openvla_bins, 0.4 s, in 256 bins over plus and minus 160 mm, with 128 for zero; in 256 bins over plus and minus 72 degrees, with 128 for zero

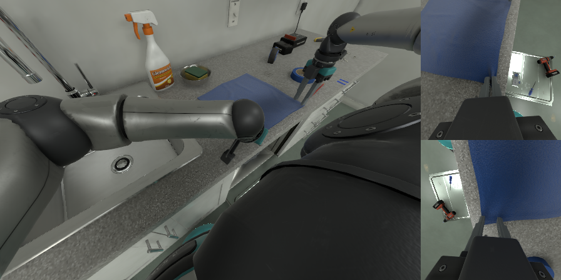R 361 -164 562, 0 61 80, -39 -73 56, 27. L 137 -9 458, 35 11 93, 81 47 -36, 4. Camera 378, 0 -60 -80

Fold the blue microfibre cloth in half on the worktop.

128 133 136 128 125 123 96 128 128 128 128 128 128 0
